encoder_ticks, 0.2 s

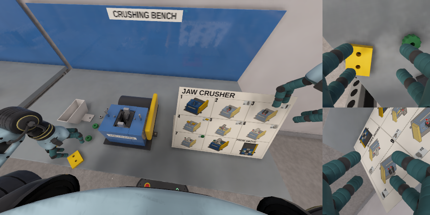R joints 144 80 -109 121 116 -115 15, 331 -332 314, 0 -1 -100, 87 49 0, 36, tips 19 -26 131, 19 26 131, -19 26 131, -19 -26 131. L joints -55 49 54 138 -111 101 -19, 247 420 62, 0 0 -100, 85 -52 0, 56, tips 19 36 131, 19 -36 131, -19 -36 131, -19 36 131. Torso joints 634. Camera 126 7 547, 60 5 -79, 9 -100 0
3686,2963,812,3420,3369,737,2216,36,19,-26,131,19,26,131,-19,26,131,-19,-26,131,1421,2606,2660,3620,785,3196,1833,56,19,36,131,19,-36,131,-19,-36,131,-19,36,131,634

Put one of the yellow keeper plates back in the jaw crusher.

3686,2964,812,3421,3368,738,2216,37,19,-26,132,19,26,131,-19,26,131,-19,-26,131,1389,2518,2643,3648,720,3175,1727,56,19,36,131,19,-36,131,-19,-36,131,-19,36,131,635
